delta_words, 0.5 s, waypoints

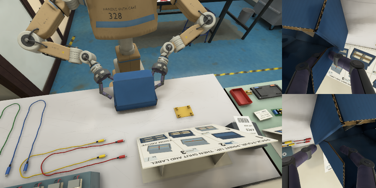R -137 569 385, 61 46 -65, 80 -32 52, 49, tips 0 -34 146, 0 31 147. L 75 570 424, -34 45 -83, 93 32 -21, 0, tips 0 5 144, 0 -8 147. Base. Camera 659, 1 83 55, 100 -1 0

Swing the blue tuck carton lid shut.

R right 0 open 64t500469501i500533500 L left 1 down 3 near 1 tipaway 0t500489495i500525486 B500500500
